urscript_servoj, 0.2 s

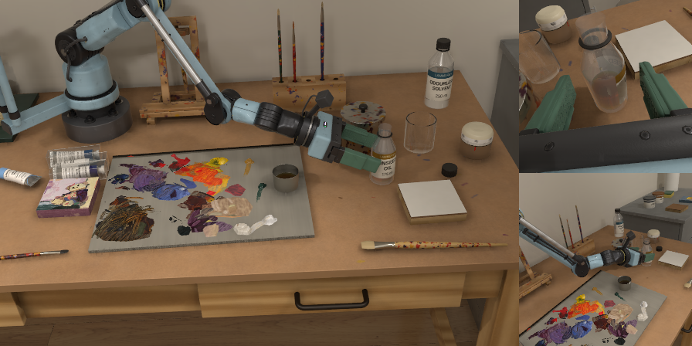R joints -15 60 142 45 30 130, 614 239 63, 75 56 -35, 60 -80 0, 73. Camera 1205 -619 753, -60 56 -58, 71 70 -6
servoj([-0.2547, 1.0423, 2.4825, 0.7922, 0.5231, 2.2730])
rq_move(56)

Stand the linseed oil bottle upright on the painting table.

servoj([-0.2390, 0.9597, 2.5093, 0.8108, 0.5357, 2.2515])
